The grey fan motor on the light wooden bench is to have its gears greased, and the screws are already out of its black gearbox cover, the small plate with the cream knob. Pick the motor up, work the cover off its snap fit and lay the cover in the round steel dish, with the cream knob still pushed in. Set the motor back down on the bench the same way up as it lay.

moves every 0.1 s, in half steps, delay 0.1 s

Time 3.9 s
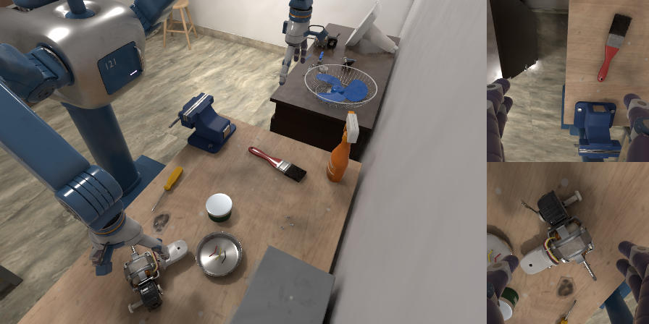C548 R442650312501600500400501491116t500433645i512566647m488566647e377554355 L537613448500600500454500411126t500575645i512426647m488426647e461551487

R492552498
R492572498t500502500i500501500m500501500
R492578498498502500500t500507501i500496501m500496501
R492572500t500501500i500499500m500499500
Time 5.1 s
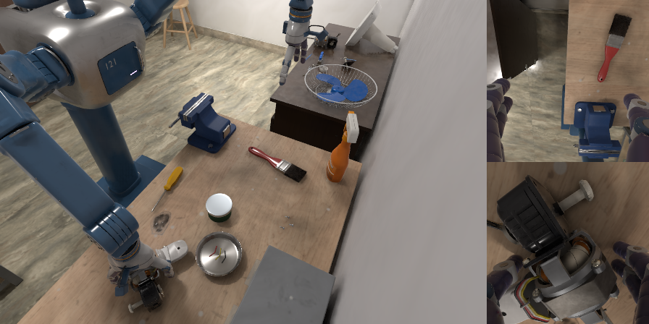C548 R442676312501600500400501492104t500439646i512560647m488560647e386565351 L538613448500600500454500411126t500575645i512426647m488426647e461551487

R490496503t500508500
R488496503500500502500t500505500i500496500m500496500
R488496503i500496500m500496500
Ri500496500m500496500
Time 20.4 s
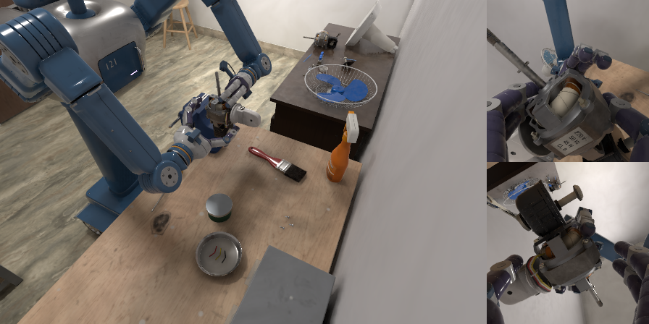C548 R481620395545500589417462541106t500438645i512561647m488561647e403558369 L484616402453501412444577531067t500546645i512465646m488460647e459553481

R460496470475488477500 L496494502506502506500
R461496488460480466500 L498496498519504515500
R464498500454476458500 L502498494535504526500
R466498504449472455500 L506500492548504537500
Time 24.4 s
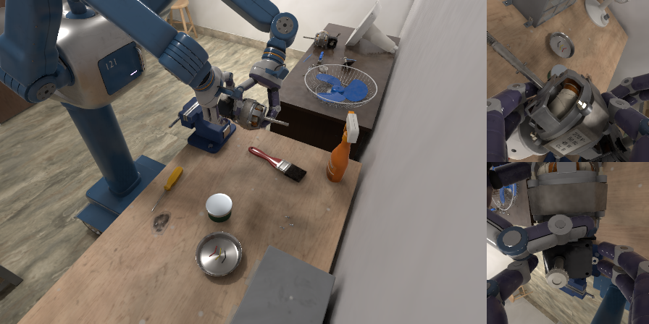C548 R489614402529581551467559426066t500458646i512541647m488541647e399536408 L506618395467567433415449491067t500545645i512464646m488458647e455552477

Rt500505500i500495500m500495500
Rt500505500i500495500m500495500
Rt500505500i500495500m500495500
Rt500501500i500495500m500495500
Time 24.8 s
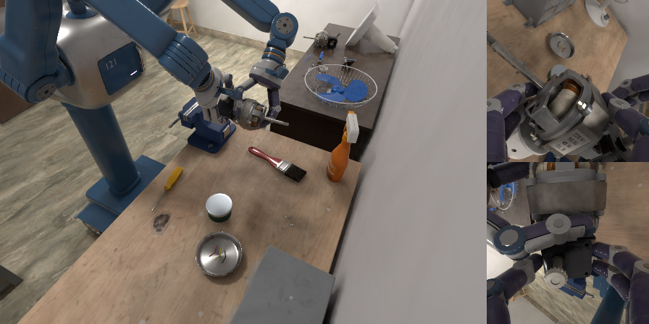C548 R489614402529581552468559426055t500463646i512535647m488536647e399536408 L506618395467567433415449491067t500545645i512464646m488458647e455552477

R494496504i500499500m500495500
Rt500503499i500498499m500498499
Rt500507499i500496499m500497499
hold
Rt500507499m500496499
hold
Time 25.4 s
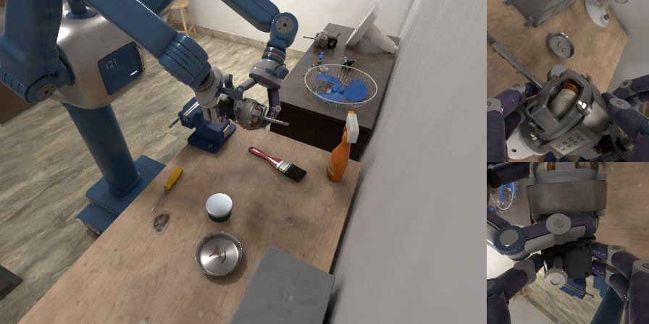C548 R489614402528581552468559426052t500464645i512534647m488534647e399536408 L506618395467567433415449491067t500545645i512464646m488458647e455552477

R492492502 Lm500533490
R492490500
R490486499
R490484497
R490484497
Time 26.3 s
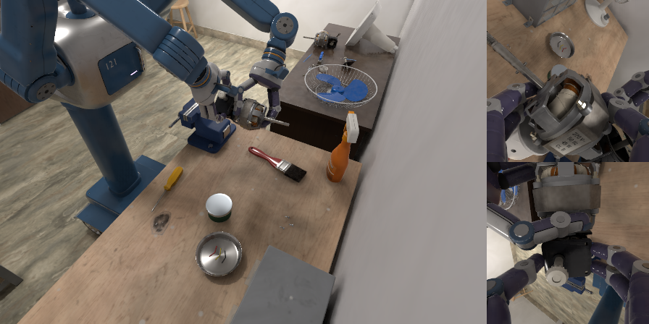C548 R487610400528581552467559426052t500465645i512534647m488534646e397535406 L506618395467567433415449491067t500545645i512464646m488458647e455552477

R483466485
R483468485
R485474489
hold
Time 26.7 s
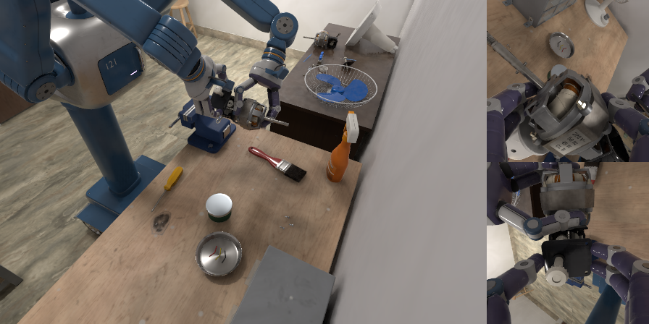C548 R485604396528581552467559426052t500465645i512534647m488534646e394534403 L506618395467567433415449491067t500545645i512464646m488458647e455552477

hold
hold
hold
R491494484496500498500
R486496465492502496500
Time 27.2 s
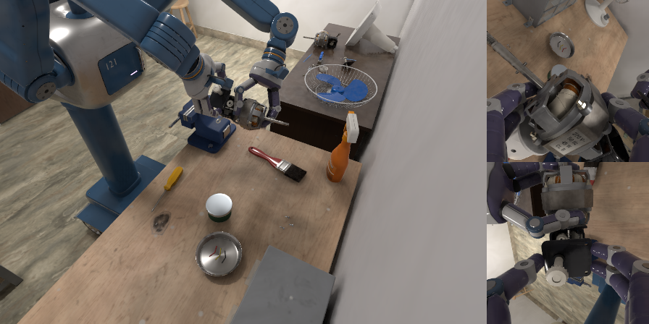C548 R485603395528581552467559426052t500465645i512534647m488534646e393533402 L506618395467567433415449491067t500545645i512464646m488458647e455552477

R487514443486504495500
R488536431482504493500
R490552422476504493500
R488560421472504494500 L494492504
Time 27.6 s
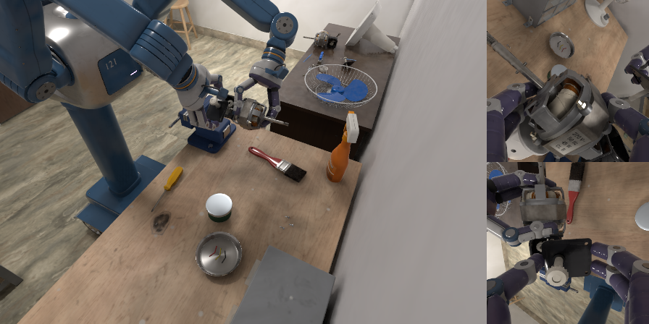C548 R484607384532584544468553422052t500465645i512534647m488534646e391534396 L506618395467567433415449491067t500545645i512464646m488458647e455552477

R485564417469502492500
R483564417469500490500 L490492505500502500500
R479568415465498490500 L478494505492514494500
R477568415463496490500 L466498508479526489500
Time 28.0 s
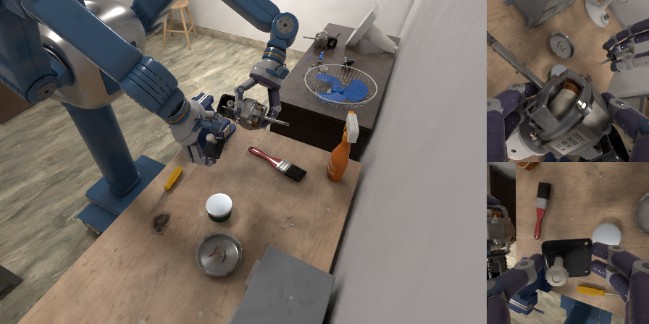C548 R482621365538589526470539413052t500465645i512534647m488534646e389536387 L506618395467567433415449491067t500545645i512464646m488458647e455552477

R477568415461492490500 L457502510465536482500
R478568419461490490500 L449500513455542476500
R478568425463490490500 L447498513448542473500
R478566431469488490500 L451494513446538469500
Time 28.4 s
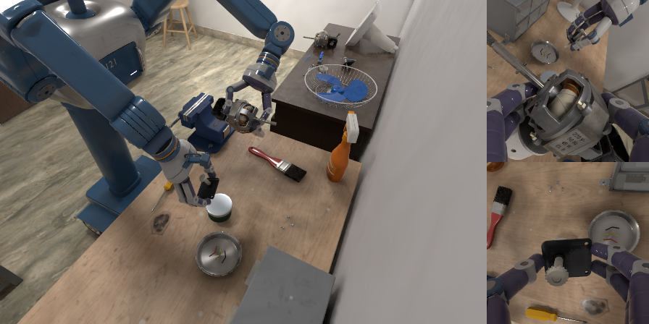C548 R479636346544590506478517404052t500465645i512534647m488534646e387540377 L499619396458555428410463524067t500545645i512464646m488458647e455552477

R479562437473488491500 L455492513444532465500
R479558445478492493500 L459490514442526463500
R484548459486496495500 L463488516442520461500
R486536473 L467488516442514457500
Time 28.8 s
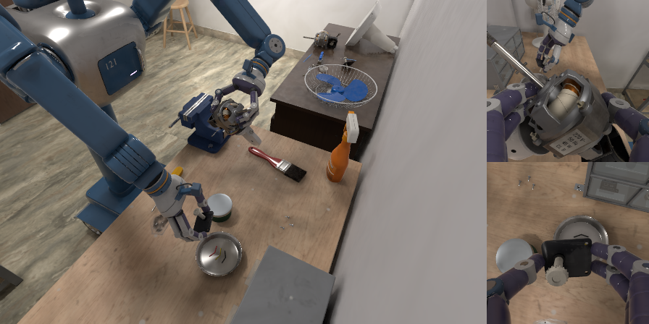C548 R476650333550586493486500401052t500465645i512534647m488534646e386547366 L490619398452535420415502552067t500545645i512464646m488458647e455551479

R489516487 L471486516443508453500
L475486517445502453500
L479486519449496453500
L483488517458494456500
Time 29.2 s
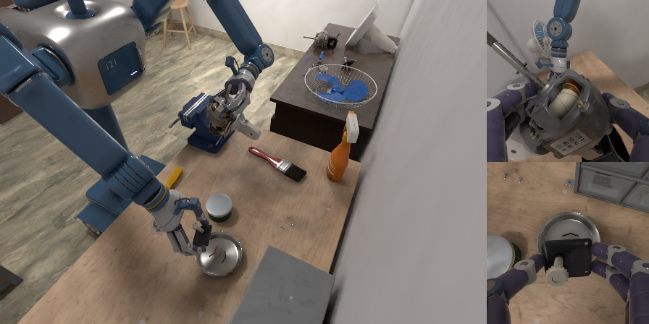C548 R476656329551586492487498401052t500465645i512534647m488534646e387551363 L485617400455515412427551546067t500545645i512464646m488459647e455550480

L489490513470494468500
L490490509481496479500
hold
L494494504498500496500
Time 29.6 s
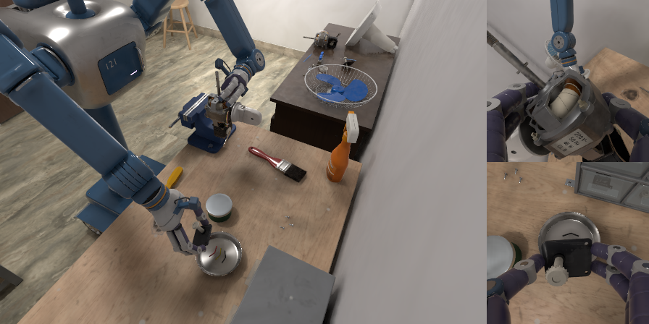C548 R476655329551586492487498401052t500465645i512534647m488534646e387551363 L483615402462503408441576527067t500546645i512465646m488459646e455549481

L494494502
L494494502
R494498498
R504510498
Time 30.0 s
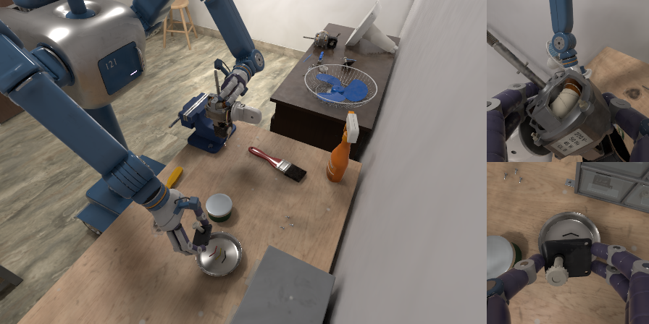C548 R476655329551586492487498401052t500465645i512534647m488534646e387551363 L483615403462503408442577526067t500546645i512465646m488459646e455549481

R514524495498502502500
R522534493
R526536493
R524532493
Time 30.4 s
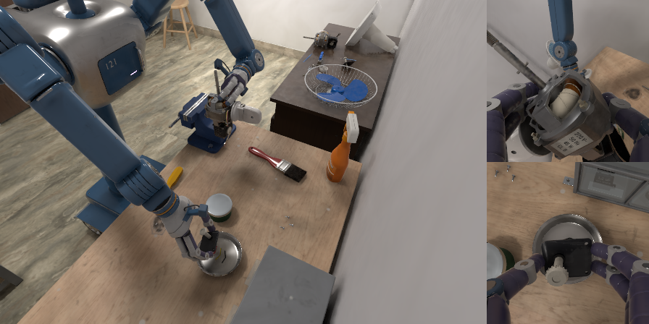C548 R481662327550586491486497401052t500465645i512534647m488534646e393554364 L483615403462503408442577526067t500546645i512465646m488459646e455549481

R520528495498500500500
R514524497
R510518499
R506514500
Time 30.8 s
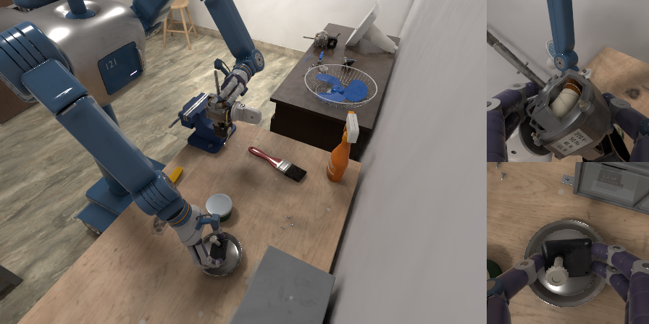C548 R486669326549586490487497401052t500465645i512534647m488534646e401561365 L483615403462503408442577526067t500546645i512465646m488459646e455549481

R504510500
R502506502
R500502502
hold
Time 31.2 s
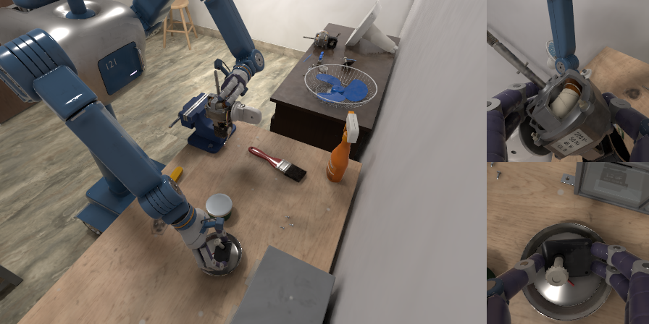C548 R488671326549586490487496401052t500465645i512534647m488534646e404564365 L483615402462503408442577526067t500546645i512465646m488459646e455549481

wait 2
Rt500503500i500498500m500498500
Rt500501500i500499500m500499500
Rt500498500i500502500m500502500
Rt500496500i500504500m500504500
Rt500493500i500508500m500508500
hold
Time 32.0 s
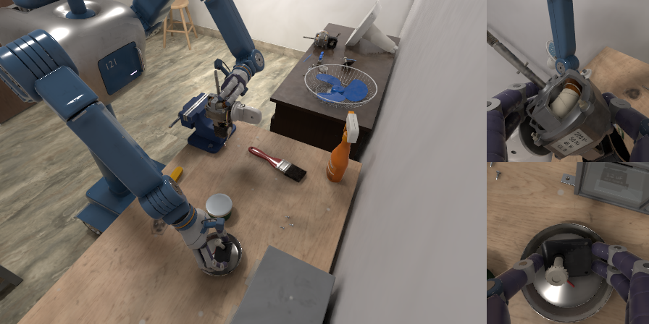C548 R488671326549586490487496401056t500463646i512535647m488536646e404564365 L483615403462503408442577526067t500546645i512465646m488459646e455549481

Ri500504500m500504500
Rt500499500
hold
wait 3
R492492502
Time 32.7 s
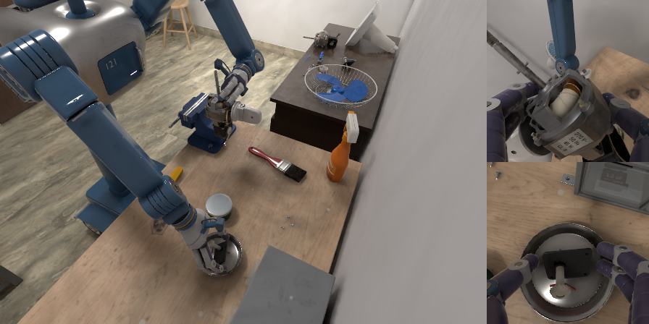C548 R488671326549586490487496401067t500457646i512541647m488541647e404564365 L483615403462503408442577526067t500546645i512465646m488459646e455549481

R488482503
R482470503
R476458505
R472452506
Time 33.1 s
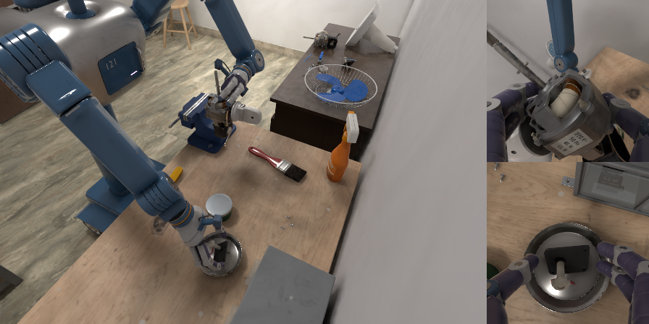C548 R486668326550586490487496401067t500457646i512541647m488541647e402562365 L483616403462503408442577526067t500546645i512465646m488459646e455549481

R470448506
R472452506
R478460503
R484474503
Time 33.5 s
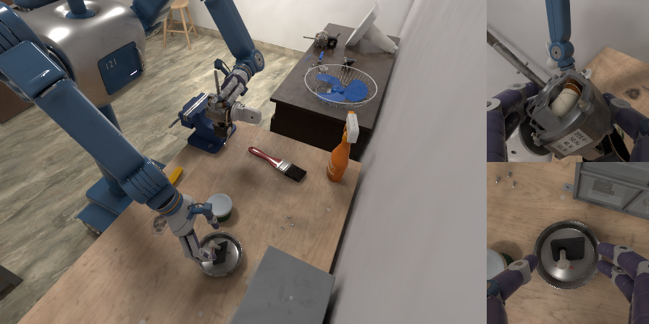C548 R482658327550586490487496401067t500457646i512541647m488541647e395554365 L483615403462503408442577526067t500546645i512465646m488459646e455549481

R490486501
R492494500
hold
hold
hold
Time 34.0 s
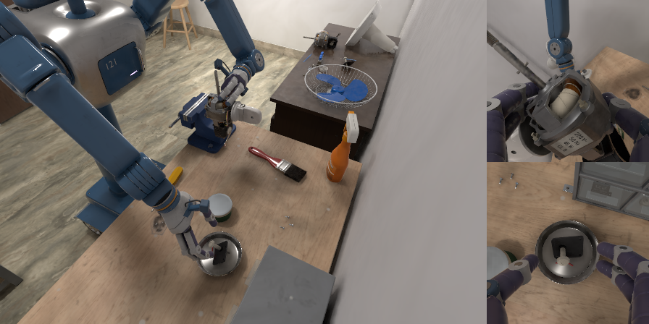C548 R481656327550586490487497401067t500457646i512541647m488541647e392552365 L483615403462503408442577526067t500546645i512465646m488459646e455549481

hold
R492494500
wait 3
R487498515518516503500t500488500i500512500m500512500
R480498529536530506500t500481500i500520500m500519500
R474496543548540507500
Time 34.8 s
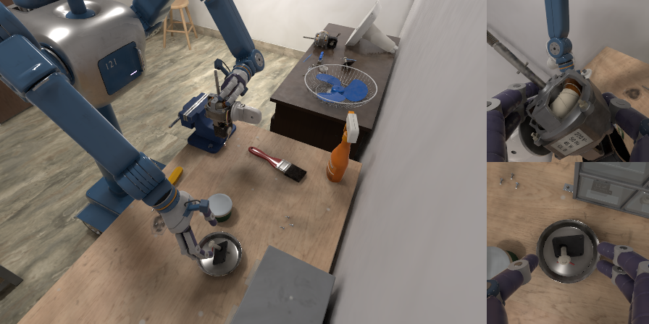C548 R480656328549587493483501402071t500455646i512543647m488543647e392552365 L483615403462503408442577526067t500546645i512465646m488459646e455549481

R473492552557546509500
R473486556563550513500 Li500527494
R475480559565550516500
R477474561565548518500m500501500
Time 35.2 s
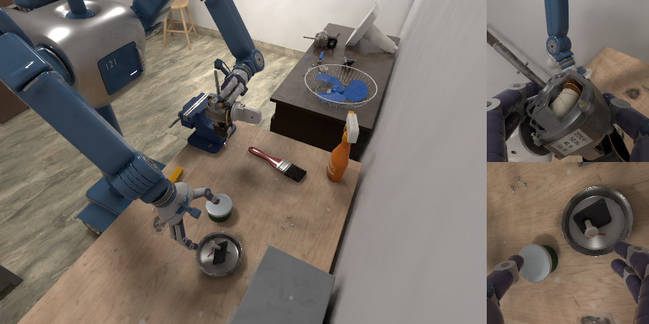C548 R476655339543589514451536421104t500439646i512561647m488560647e390552364 L483615403462503408442577526067t500546645i512465646m488459646e455549481

R479468563565548520500
R482460565567546522500
R481456563567542524500
R483456559568538526500
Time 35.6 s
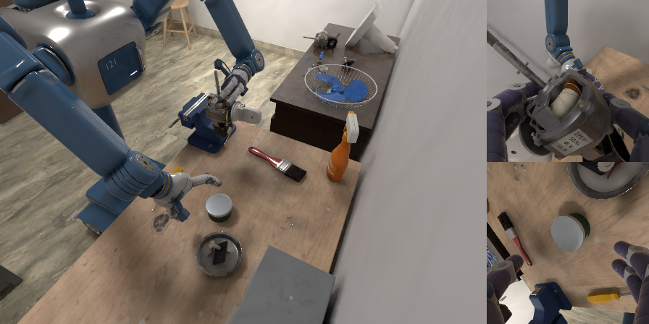C548 R473649353540582541423554466105t500438646i512561647m488561647e388551363 L483615403462503408442577526067t500546645i512465646m488459646e455549481

R487458557568536528500
R491462551568534530500
R493462546568530530500
R492462540568528530500
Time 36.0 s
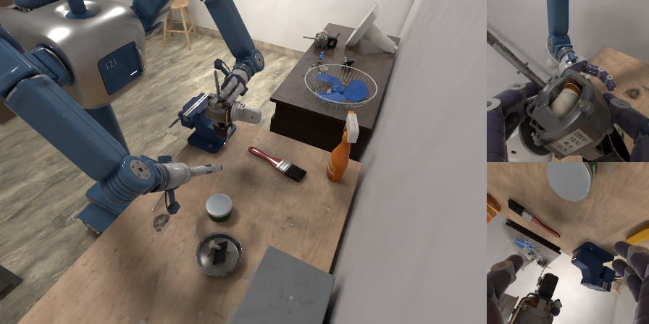C548 R471640366539564566410541513105t500438646i512561647m488561647e387553361 L483615403462503408442577526067t500546645i512465646m488459646e455549481

R492460536568526530500
R494454528568522530500
R497452522570518530500
R499452518564514529500
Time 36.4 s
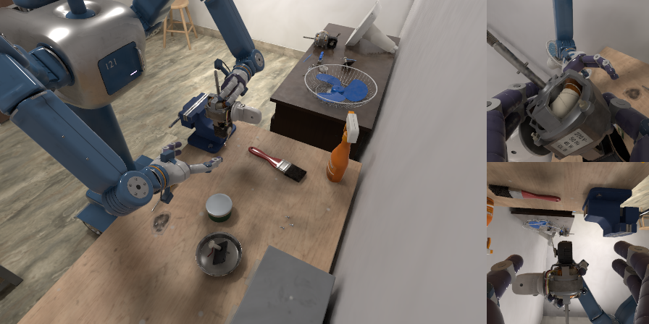C548 R471631374541536584410505543105t500438646i512561647m488561647e389557358 L483615403462503408442577526067t500546645i512465646m488459646e455549481

R501456516557510523500
R505462522547508517500
R510470528535504512500
R512482533520502507500
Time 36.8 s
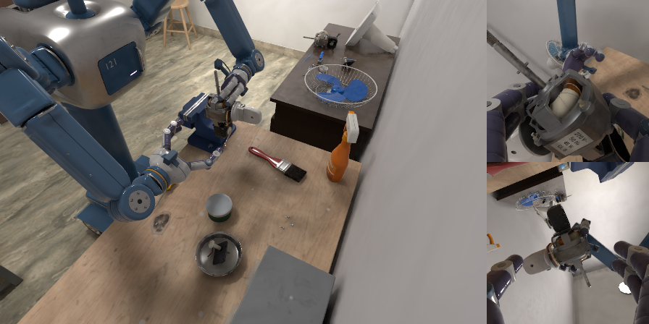C548 R472622378544507589416470544105t500438646i512561647m488561647e391560357 L483615402462503408442577526067t500546645i512465646m488459646e455549481

R512494533508502504500
R505496524
hold
hold
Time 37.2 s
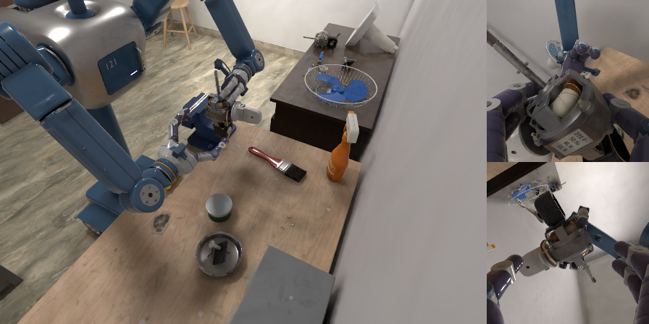C548 R476620384545500589417462542105t500438646i512561647m488561647e396560361 L483615403462503408442577526067t500546645i512465646m488459646e455549481

R494498500
hold
hold
hold
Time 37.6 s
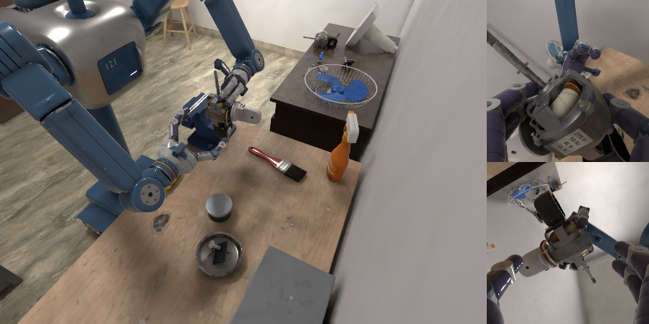C548 R476620384545500589417462542105t500438646i512561647m488561647e396560361 L483615403462503408442577526067t500546645i512465646m488459646e455549481

R496498502
hold
hold
hold
R503496524
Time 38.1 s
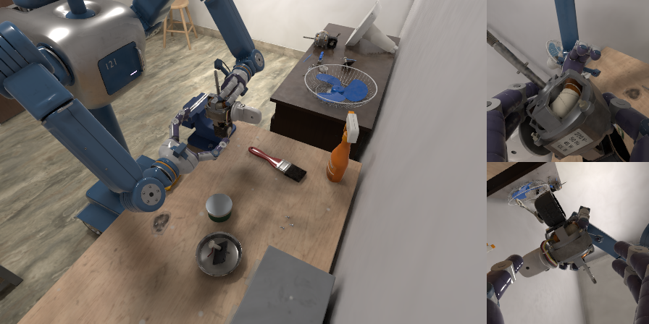C548 R476620384545500589417462542105t500438646i512561647m488561647e396560361 L483615403462503408442577526067t500546645i512465646m488459646e455549481

R515494547498502502500
R521496561498502504500
R526498565
R523498559
